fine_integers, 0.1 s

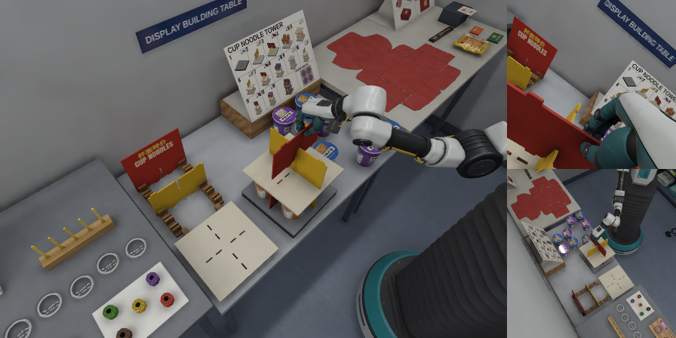R 648 -274 324, 18 -8 -98, 75 -64 19, 0, tips 15 39 124, 23 53 125, 6 53 125, -10 43 56, -22 42 51. Base. Camera 762 355 975, 3 -60 -80, -100 -5 0
64779,-27447,32428,27070,12620,1912,0,1492,3887,12361,2307,5329,12487,602,5299,12480,-1002,4334,5582,-2172,4177,5122,0,0,0

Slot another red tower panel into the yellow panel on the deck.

64687,-27463,31833,27073,12615,1916,0,1628,5452,11768,2172,4659,12225,562,4752,12234,-1015,4364,5557,-2107,4098,5207,10,1,0
